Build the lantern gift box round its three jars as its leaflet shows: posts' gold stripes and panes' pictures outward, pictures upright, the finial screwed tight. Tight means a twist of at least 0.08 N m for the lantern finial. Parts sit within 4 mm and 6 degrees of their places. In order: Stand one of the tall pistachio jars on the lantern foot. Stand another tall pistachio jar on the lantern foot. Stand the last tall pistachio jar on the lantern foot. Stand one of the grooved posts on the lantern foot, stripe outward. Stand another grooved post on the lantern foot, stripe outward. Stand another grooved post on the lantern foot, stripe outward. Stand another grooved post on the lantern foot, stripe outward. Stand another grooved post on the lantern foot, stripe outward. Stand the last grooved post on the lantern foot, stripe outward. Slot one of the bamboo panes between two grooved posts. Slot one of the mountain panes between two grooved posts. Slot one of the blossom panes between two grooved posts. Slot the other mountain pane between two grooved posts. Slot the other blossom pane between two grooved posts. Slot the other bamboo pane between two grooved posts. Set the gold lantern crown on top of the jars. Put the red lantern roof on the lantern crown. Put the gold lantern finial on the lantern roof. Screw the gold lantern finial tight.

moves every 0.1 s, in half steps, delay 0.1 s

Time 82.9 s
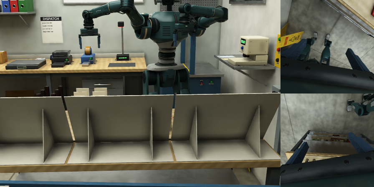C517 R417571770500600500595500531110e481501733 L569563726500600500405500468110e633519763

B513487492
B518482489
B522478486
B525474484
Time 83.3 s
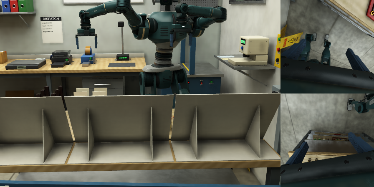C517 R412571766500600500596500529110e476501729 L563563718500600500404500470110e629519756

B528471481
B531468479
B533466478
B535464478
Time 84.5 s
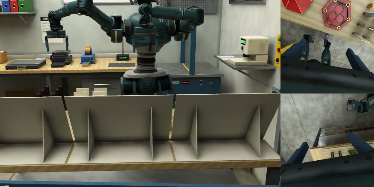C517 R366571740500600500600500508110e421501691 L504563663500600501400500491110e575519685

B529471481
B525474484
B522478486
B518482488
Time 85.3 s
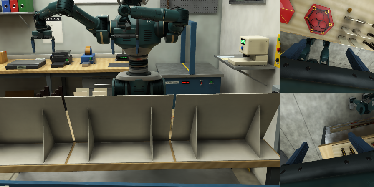C517 R350572734500600500600500501110e401501681 L482563647500600501400500498110e555519664

hold
hold
hold
hold
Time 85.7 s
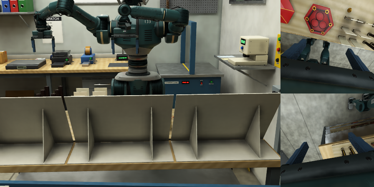C517 R350571734500600500600500501110e401501681 L483563647500600501400500498110e555519664

hold
hold
R509514471500482500460 L528512486504478502466
R519528437500462500460 L557524470510452502500
R530536411500448500460 L581534456513434505500
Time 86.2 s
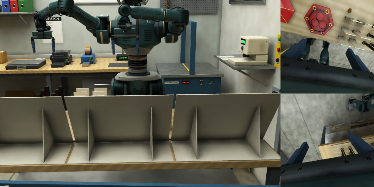C517 R351573732500600500600500506107e403501680 L484564646500600501400500492110e557519663

R535544396500438500460 L595538449514422506500
R535550390500432500460 L598540447512418508500
R535550387500432500460 L599542445514416509500
R535548387499432501461 L598542444511416512500
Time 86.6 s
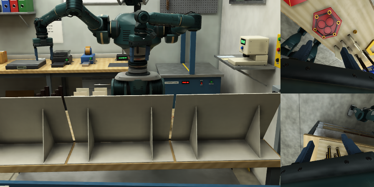C517 R358583708500600501584499554066e421504670 L506573634491599510425499434076e579528666

R534548388499432501500 L596540442508418515500
R534548388500432500500e553514484 L596540442505418514500
R534550386500432500500e545516487 L598542438505416514500
R534548388497434500500 L598542438502418514500
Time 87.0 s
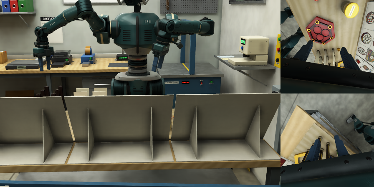C517 R365594683500600501546499589032e433507666 L527582622475597505478499402076e595535673

R534546394497436500500 L599540437498416515500
R527538414500448500500 L599540437495416515500e553518541
R520528436500462500500 L602540434494416514500e543514539
R510514467497480500500 L602538434491418514500
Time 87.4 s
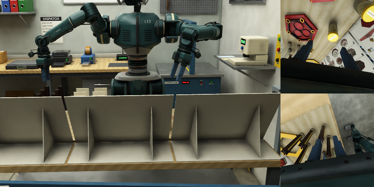C517 R372603663500600501505499600032e438513664 L549591608467593485540499408076e607539681

L605538434489418512500
L607540436488418511500
L607540436487416509500
L607540436484416506500
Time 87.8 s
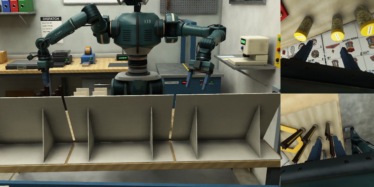C517 R372604660500600500499500600032e438513664 L572600594477589460586500449076e611543686

L605538440484422503500
R500500500 L586528452486436502500
L561520466490454501500
L531510480496474498500
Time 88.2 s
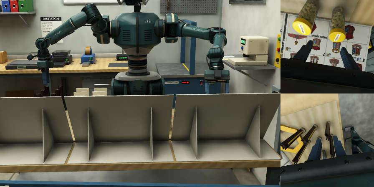C517 R372604660500600500500500600032e438513664 L591607583498584445600500495076e610545685

L507504493
L499500499499500499500
hold
hold
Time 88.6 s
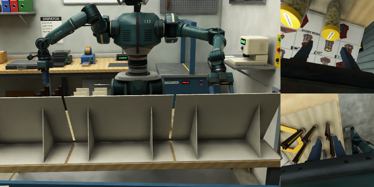C517 R372604660500600500500500600032e438513664 L596608581504582444600499507076e608546683

L501518501
L503536503
L501546501
L500546500
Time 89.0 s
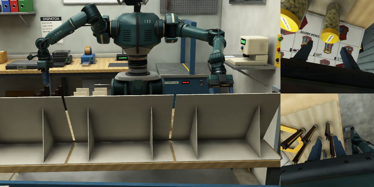C517 R372604660500600500500500600032e438513664 L596612581504583444600499507076e608548683

L500544500e489512491
L500536500
L500522500
hold
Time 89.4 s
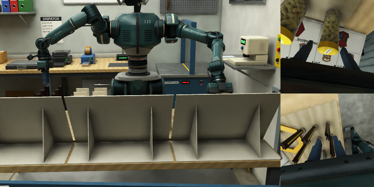C517 R372604660500600500500500600032e438513664 L596622581504582444600499506076e606552682

hold
hold
L500498500500500500460
L500500500500500500460
L500500500500500500460
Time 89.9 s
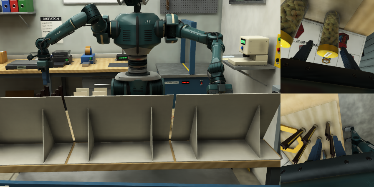C517 R372604660500600500500500600032e438513664 L596622581504582444600499506067e606552682

L500500500500500500460
L500500500500500500460
L500500500500500500460
L500500500500500500490
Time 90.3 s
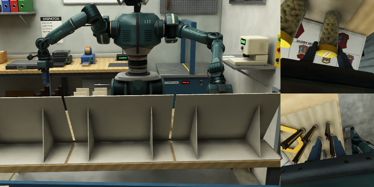C517 R372604660500600500500500600032e438513664 L596622581504582444600499506050e606552682

L500500500500500500490
L500484500500500500490
L500454500
L500416500
L500390500
L496382501
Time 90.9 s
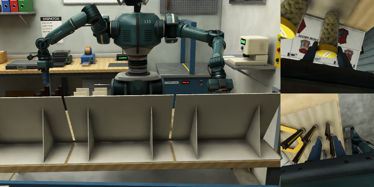C517 R372604660500600500500500600032e438513664 L596610581504582444600499507050e609545684

L490388504
L478400512
L461424522
L438446532
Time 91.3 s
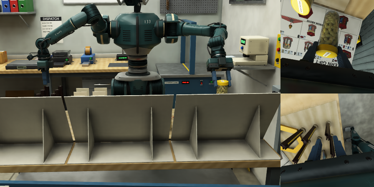C517 R372604660500600500500500600032e438513664 L593589583504583444600499506050e611538686

L414468542e505476509
L398488552500502500500
L394504556
L392516557500502500500
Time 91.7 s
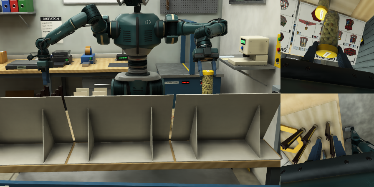C517 R372604660500600500500500600032e438513664 L574582593504582443600499506050e612533687

L392526557
L394528556500502500500
L392528557e468506467
L394528556e457504461
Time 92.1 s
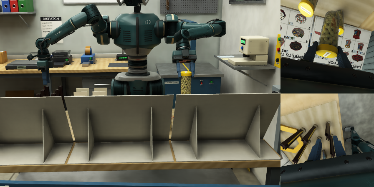C517 R372604660500600500500500600032e438513664 L553586604504582443600499505050e608535683

L394528556e448504458
L394530556501502501500
L395528554
L398534554500502500500
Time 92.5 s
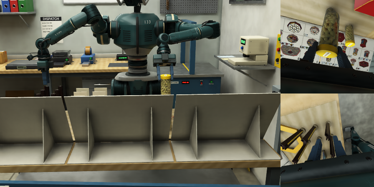C517 R372605660500600500500500600032e438513664 L531592616503582443600499504050e598536674

L404538552500502500500
L408544548
L417552543500502500500e422530473
L436558534
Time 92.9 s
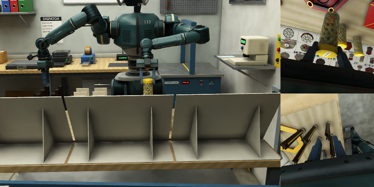C517 R372604660500600500500500600032e438513664 L507602628503582443600499503050e577544665

L461558522
L481544512
L493520504
hold
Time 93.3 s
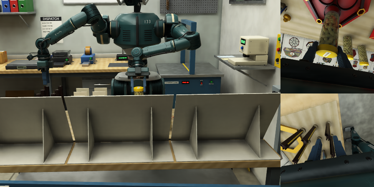C517 R372604660500600500500500600032e438513664 L500613632503582443600499503050e571550664

hold
L501504501500502500500
L503510500500502503500
L503514500
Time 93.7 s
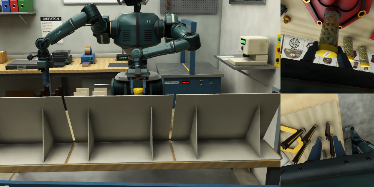C517 R372604660500600500500500600032e438513664 L500614632501582443600500502050e571550664

L500516500500500500500
L500516500
L500514500
L500508500
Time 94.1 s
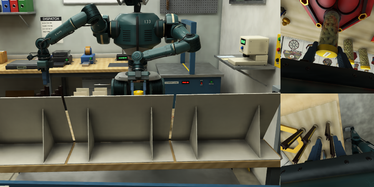C517 R372604660500600500500500600032e438513664 L500617632501582443600499502050e571552664

hold
hold
L500506500500500500526
hold
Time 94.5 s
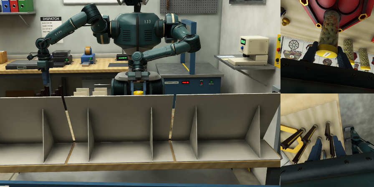C517 R372604660500600499500501600032e438513664 L500617632501582443600500502055e571552664

hold
hold
hold
hold
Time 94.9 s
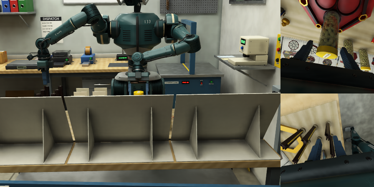C517 R372604660500600500500500600032e438513664 L500618632501582443600500502076e571553664

L500494500
L500468500
L501440499e507464496
L503436497e510458496
L510450493
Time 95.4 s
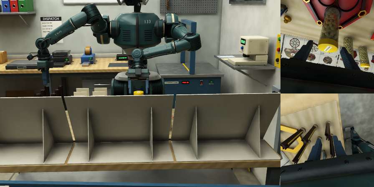C517 R372604660500600499500501600032e438512664 L500609632501582442600500502076e573547664

L534468478503504500500
L559480458506506500500
L584492440507508499500
L597502434507508499500
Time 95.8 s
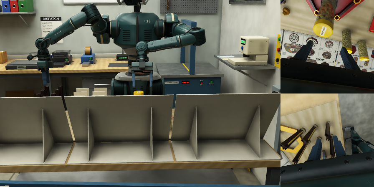C517 R372604660500600500500500600032e438513664 L509603626499583445600500499076e584543667

L601508430508508500500
L601510430508510500500e561492534
L601510430507510499500e548488529
L601512430509508498500
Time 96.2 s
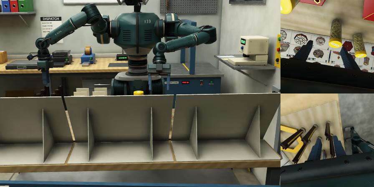C517 R372604660500600499500501600032e438512664 L531605610496587450600500492076e598541674

L604512430509508498500
L603512431507510499500
L603512431507510499500
L594512434509508498500
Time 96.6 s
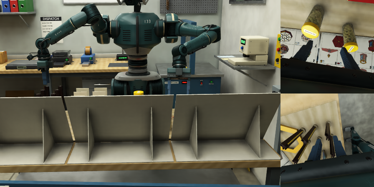C517 R372604660500600500500500600032e438513664 L553607595494590456599500485076e601542677

L578510446507508499500
L557508462504506499500
L531504480
hold
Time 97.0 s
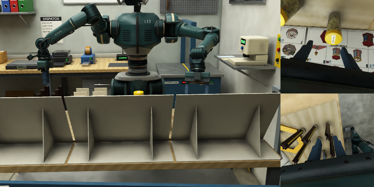C517 R372604660500600500500500600032e438513664 L567609585492592461598501481076e599544675

hold
hold
L506516500
L508532500
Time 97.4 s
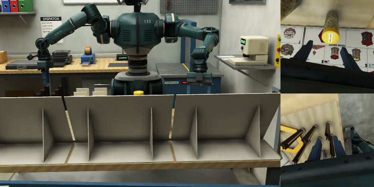C517 R372604660500600500500500600032e438513664 L568610585492592461598500481076e598545675

L506542500
L500542500
L499542501
L500536500
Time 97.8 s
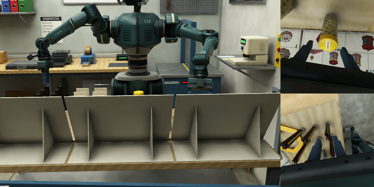C517 R372604660500600500500500600032e438513664 L569618585492592461598500481076e597549675

L500520500
L500506500
hold
hold
L500500500501500499460
